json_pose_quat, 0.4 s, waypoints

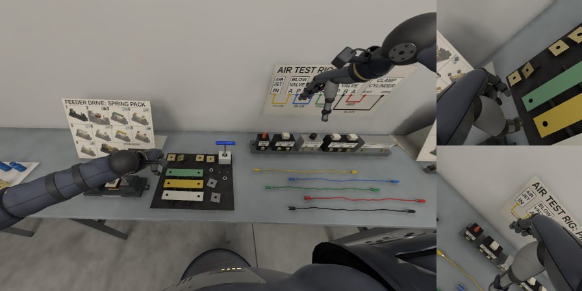R 468 -381 357, 0 0 -100, 100 0 0, 96, tips 15 -12 123, 21 106 124, 4 106 125, -13 107 122, -28 104 102. L 512 169 89, 2 -1 -100, -98 19 -3, 26, tips 15 -18 124, 15 -76 125, 6 -43 74, -10 -40 66, -21 -39 59. Base. Camera 127 -14 620, 65 -12 -75, -18 -98 0
{"right": {"position": [0.468, -0.381, 0.357], "rotation": [0.000, -0.707, -0.707, 0.001], "gripper": 0.096, "thumb": [0.015, -0.012, 0.123], "index": [0.021, 0.106, 0.124], "middle": [0.004, 0.106, 0.125], "ring": [-0.013, 0.107, 0.122], "little": [-0.028, 0.104, 0.102]}, "left": {"position": [0.512, 0.169, 0.089], "rotation": [0.007, -0.635, 0.772, -0.012], "gripper": 0.026, "thumb": [0.015, -0.018, 0.124], "index": [0.015, -0.076, 0.125], "middle": [0.006, -0.043, 0.074], "ring": [-0.010, -0.040, 0.066], "little": [-0.021, -0.039, 0.059]}, "base": [0.000, 0.000, 0.000]}

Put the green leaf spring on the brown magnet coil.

{"right": {"position": [0.467, -0.380, 0.357]}, "left": {"position": [0.515, 0.080, 0.054], "rotation": [0.010, -0.631, 0.775, -0.015], "thumb": [0.015, -0.019, 0.124]}}
